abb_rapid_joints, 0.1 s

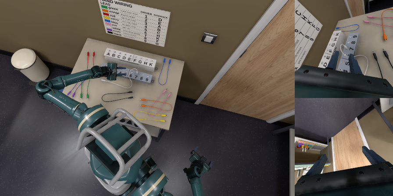R joints 80 89 -109 137 -158 50 -104, 410 -329 99, 71 0 -71, 0 100 0, 110. L joints 86 111 -103 124 -93 22 -53, 404 426 163, 77 -23 -59, -61 -53 -59, 32. Torso joints 386. Base. Camera 63 -134 1344, 26 24 -93, 74 -68 3
T_ROB_R: MoveAbsJ [80.1,88.9,-108.8,136.7,-158.4,49.6,-104.1], vmax, fine, tool0;
T_ROB_R: g_MoveTo 110.0;
T_ROB_L: MoveAbsJ [86.0,110.9,-102.7,124.2,-93.3,21.9,-53.3], vmax, fine, tool0;
T_ROB_L: g_MoveTo 32.1;
Set_torso [386.2];
Set_base [0.0,0.0,0.0];

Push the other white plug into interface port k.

T_ROB_R: MoveAbsJ [80.0,88.8,-109.0,136.6,-158.8,49.5,-103.8], vmax, fine, tool0;
T_ROB_L: MoveAbsJ [88.6,112.3,-105.1,125.7,-100.3,22.6,-38.6], vmax, fine, tool0;
Set_torso [387.5];
Set_base [-0.1,0.2,0.0];
